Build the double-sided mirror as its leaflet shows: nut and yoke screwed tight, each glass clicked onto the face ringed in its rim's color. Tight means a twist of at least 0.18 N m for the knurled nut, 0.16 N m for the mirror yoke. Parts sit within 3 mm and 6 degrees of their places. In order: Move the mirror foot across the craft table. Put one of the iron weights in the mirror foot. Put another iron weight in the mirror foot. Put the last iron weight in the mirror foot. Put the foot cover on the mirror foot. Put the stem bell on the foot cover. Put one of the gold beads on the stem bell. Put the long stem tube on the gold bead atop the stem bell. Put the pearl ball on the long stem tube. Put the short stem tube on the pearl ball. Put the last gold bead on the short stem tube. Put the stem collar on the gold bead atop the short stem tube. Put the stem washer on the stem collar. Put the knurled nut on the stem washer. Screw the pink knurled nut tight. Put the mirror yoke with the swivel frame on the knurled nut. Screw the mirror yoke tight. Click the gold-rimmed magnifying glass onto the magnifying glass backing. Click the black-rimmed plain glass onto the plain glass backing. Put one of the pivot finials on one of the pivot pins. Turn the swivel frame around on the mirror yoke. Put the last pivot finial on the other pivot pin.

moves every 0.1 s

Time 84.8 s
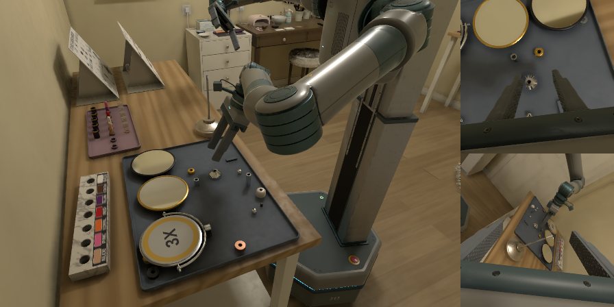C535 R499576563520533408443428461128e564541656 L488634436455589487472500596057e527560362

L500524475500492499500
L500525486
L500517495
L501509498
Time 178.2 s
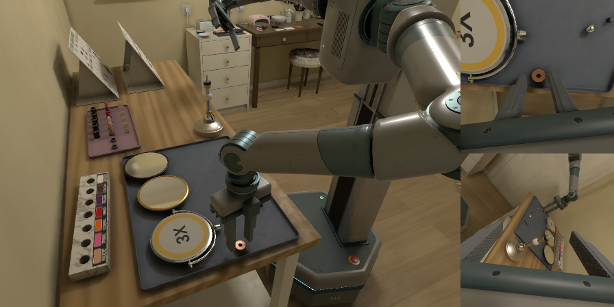C535 R499576563520534408443428461128e564540656 L507645362500600500583501556041e579546329

L502503501
L502507502500500499500
L503511502
L502512501
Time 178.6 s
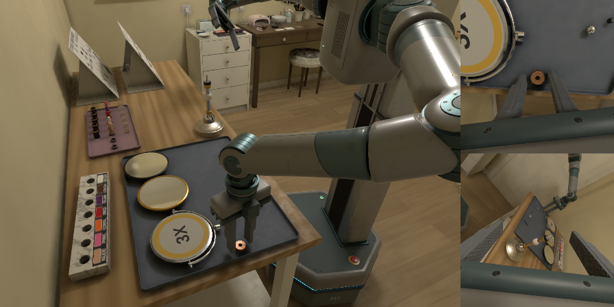C535 R499576563520534408443428461128e564540656 L508648363500600500583500556041e578547329

hold
hold
L501500500
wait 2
L501500500500500500460
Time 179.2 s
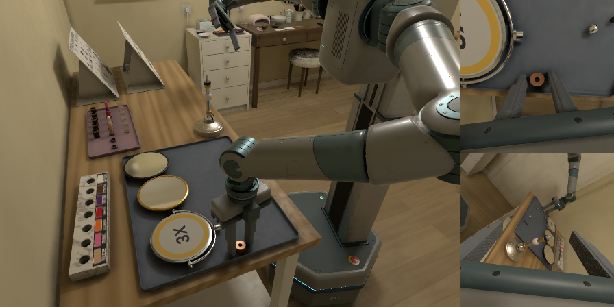C535 R499576563520534408443428461128e564540656 L508650363500600500583500556041e578548330

hold
hold
hold
L501491500
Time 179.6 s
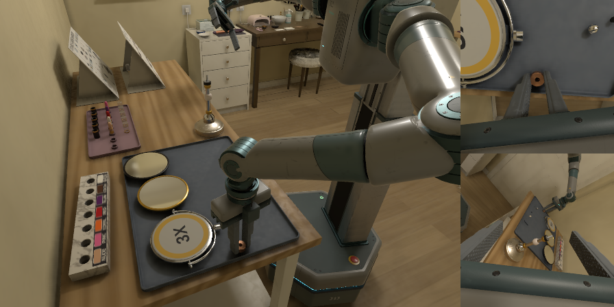C535 R499576563520534408443428461128e564540656 L508650363501600500583500556024e578548330

L501477500
L500461505501497501500
L499449514500490500500
L496449528500484500500
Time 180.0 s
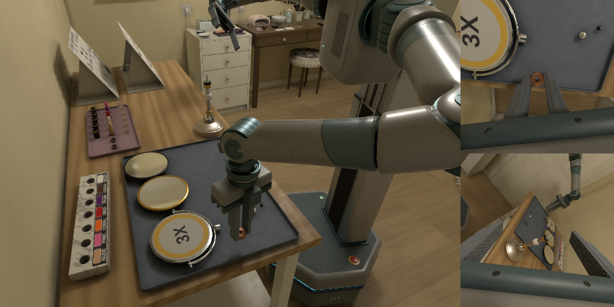C535 R499576562520534408443428461128e564540656 L507637365500600500579500562024e580545329

L492455542500479499500e478490505
L490466553500477499500e466491509
L489472560500475499500
L490476563500473500500
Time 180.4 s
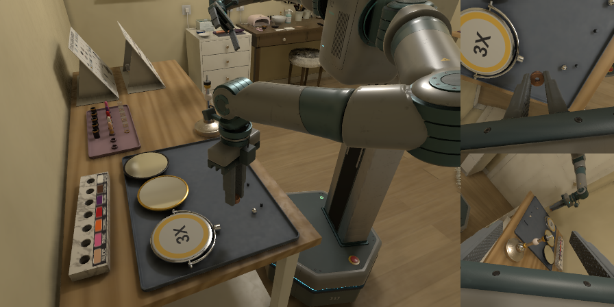C535 R499576563520534408443428461128e564540656 L504625383501600500559500581024e571542331

L490477564501472500500
L491478564501470500500
L491478564501469500500e449495526
L491477563500468500500e447492530
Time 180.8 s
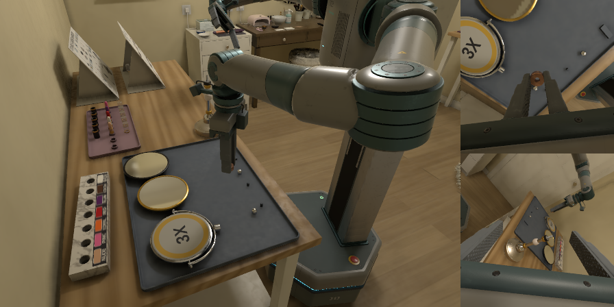C535 R499576563520534408443428461128e564540656 L500618405500600500527500596024e555541338

L490477563500467500500e447492533
L490477563501466500500e449492535
L489477563501465500500e449491539
L490477563501465500500
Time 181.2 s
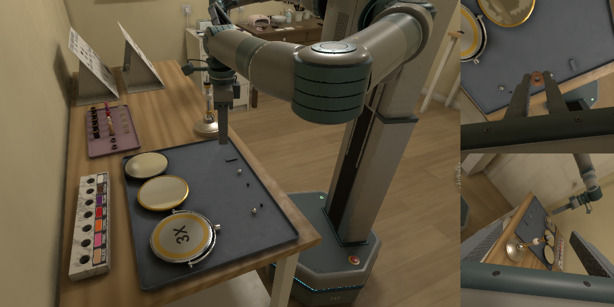C535 R499576563520534408443428461128e564541656 L496610427500600500488500599024e537538349

L489477563500466500500
L490478563500466500500
L490477563500466500500
L490477562501467500500e461484553
